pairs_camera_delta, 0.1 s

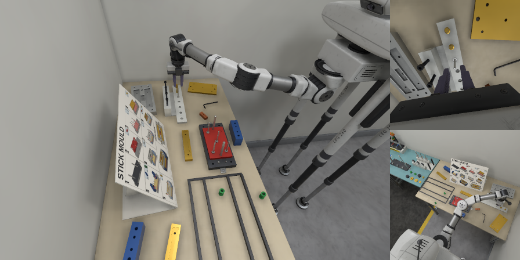R -92 -252 1038, -5 67 74, 99 -8 15, 26. Base. Camera 1564, 5 -67 -74

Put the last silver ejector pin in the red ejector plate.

position x=+0 y=+2 z=+1 rotation rx=+0.0 ry=+0.0 rz=+0.0 | base forward=+0 left=+0 turn_left=+0.0
